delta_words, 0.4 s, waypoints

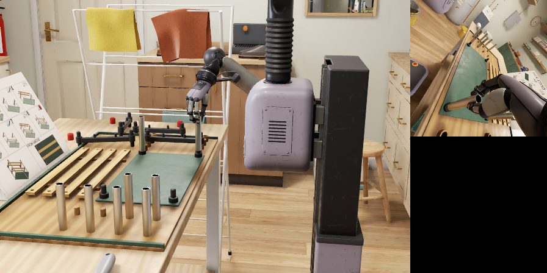R -20 417 1669, -3 100 0, -57 -2 -82, 11, tips 13 26 104, 20 50 105, 5 51 106, -8 36 47. Base. Camera 556, 0 27 96, 100 0 0

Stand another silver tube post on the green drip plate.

R down 10 tipaway 0 close 11t502511497i499494498m500493497r500501500 B500500500
